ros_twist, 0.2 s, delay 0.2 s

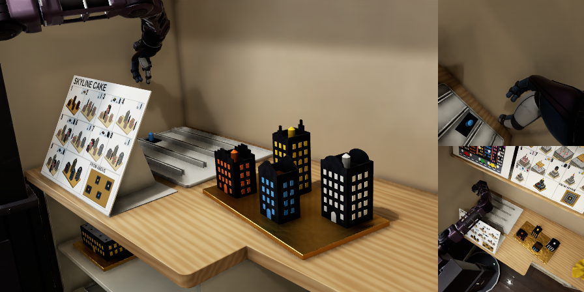R 350 -597 212, 7 -6 -100, 98 21 6, 34, tips 13 16 104, 20 63 105, 6 62 105, -8 34 56, -18 33 50. Base. Camera -1147 10 486, 82 -48 -31, -52 -85 -8

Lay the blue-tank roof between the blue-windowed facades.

twist: {linear: {x: -0.013, y: -0.003, z: -0.146}, angular: {x: 0.00, y: 0.00, z: 0.00}}
gripper: {position: 0.034}
thumb: {thumb_x: 0.000, thumb_y: 0.000, thumb_z: 0.000}
index: {index_x: 0.000, index_y: 0.000, index_z: 0.000}
middle: {middle_x: 0.000, middle_y: 0.000, middle_z: 0.000}
ring: {ring_x: 0.000, ring_y: 0.000, ring_z: 0.000}
little: {little_x: 0.000, little_y: 0.000, little_z: 0.000}
cmd_vel: {linear: {x: 0.000, y: 0.000}, angular: {z: 0.00}}
